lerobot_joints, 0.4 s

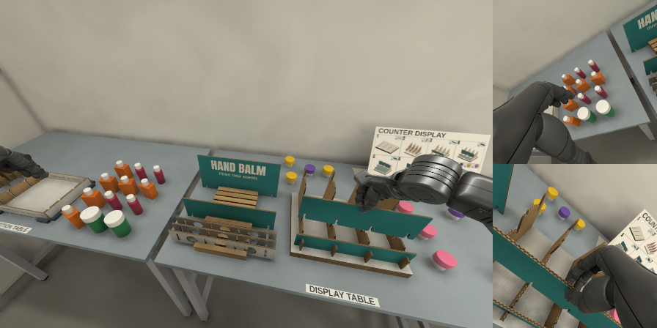R joints 77 82 -79 125 57 -71 60, 408 -364 1055, -4 0 -100, 97 -22 -3, 0, tips 15 38 124, 24 55 125, 6 53 125, -10 43 56, -22 42 51. L joints 68 96 -41 119 90 -78 25, 357 429 1215, 1 0 -100, -100 0 -1, 96, tips 15 12 123, 21 -106 124, 4 -106 125, -13 -107 122, -28 -104 102. Torso joints 387. Base. Head -3 39. Camera 76 -5 1491, 78 -5 -62, -6 -100 0
{"right_j1.pos": 77.2, "right_j2.pos": 82.1, "right_j3.pos": -79.3, "right_j4.pos": 124.9, "right_j5.pos": 57.1, "right_j6.pos": -70.9, "right_j7.pos": 60.5, "right_grip.pos": 0, "right_thumb_x.pos": 15.3, "right_thumb_y.pos": 38.3, "right_thumb_z.pos": 124.4, "right_index_x.pos": 24.0, "right_index_y.pos": 54.5, "right_index_z.pos": 125.1, "right_middle_x.pos": 5.8, "right_middle_y.pos": 52.7, "right_middle_z.pos": 125.1, "right_ring_x.pos": -10.4, "right_ring_y.pos": 43.2, "right_ring_z.pos": 56.0, "right_little_x.pos": -22.1, "right_little_y.pos": 42.2, "right_little_z.pos": 51.0, "left_j1.pos": 67.8, "left_j2.pos": 96.3, "left_j3.pos": -41.1, "left_j4.pos": 118.5, "left_j5.pos": 90.0, "left_j6.pos": -78.2, "left_j7.pos": 24.8, "left_grip.pos": 100, "left_thumb_x.pos": 15.1, "left_thumb_y.pos": 12.0, "left_thumb_z.pos": 123.1, "left_index_x.pos": 21.1, "left_index_y.pos": -105.7, "left_index_z.pos": 124.2, "left_middle_x.pos": 4.0, "left_middle_y.pos": -106.2, "left_middle_z.pos": 125.3, "left_ring_x.pos": -12.5, "left_ring_y.pos": -106.9, "left_ring_z.pos": 121.5, "left_little_x.pos": -28.1, "left_little_y.pos": -104.4, "left_little_z.pos": 102.2, "t1.pos": 387.2, "forward.pos": 0.0, "left.pos": 0.0, "turn_left.pos": 0.0, "pan.pos": -3.5, "tilt.pos": 38.5}

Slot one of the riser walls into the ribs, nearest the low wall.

{"right_j1.pos": 76.0, "right_j2.pos": 82.5, "right_j3.pos": -79.9, "right_j4.pos": 123.3, "right_j5.pos": 56.9, "right_j6.pos": -66.5, "right_j7.pos": 57.8, "right_grip.pos": 0, "right_thumb_x.pos": 16.1, "right_thumb_y.pos": 51.6, "right_thumb_z.pos": 120.3, "right_index_x.pos": 22.2, "right_index_y.pos": 48.5, "right_index_z.pos": 122.4, "right_middle_x.pos": 5.9, "right_middle_y.pos": 44.5, "right_middle_z.pos": 121.2, "right_ring_x.pos": -10.8, "right_ring_y.pos": 42.8, "right_ring_z.pos": 55.6, "right_little_x.pos": -21.7, "right_little_y.pos": 42.2, "right_little_z.pos": 51.0, "left_j1.pos": 67.8, "left_j2.pos": 96.3, "left_j3.pos": -41.0, "left_j4.pos": 118.5, "left_j5.pos": 90.0, "left_j6.pos": -78.3, "left_j7.pos": 24.8, "left_grip.pos": 100, "left_thumb_x.pos": 15.1, "left_thumb_y.pos": 12.0, "left_thumb_z.pos": 123.1, "left_index_x.pos": 21.1, "left_index_y.pos": -105.6, "left_index_z.pos": 124.2, "left_middle_x.pos": 4.0, "left_middle_y.pos": -106.2, "left_middle_z.pos": 125.3, "left_ring_x.pos": -12.5, "left_ring_y.pos": -106.9, "left_ring_z.pos": 121.5, "left_little_x.pos": -28.1, "left_little_y.pos": -104.4, "left_little_z.pos": 102.2, "t1.pos": 387.1, "forward.pos": 0.0, "left.pos": 0.1, "turn_left.pos": 0.0, "pan.pos": -3.5, "tilt.pos": 38.5}
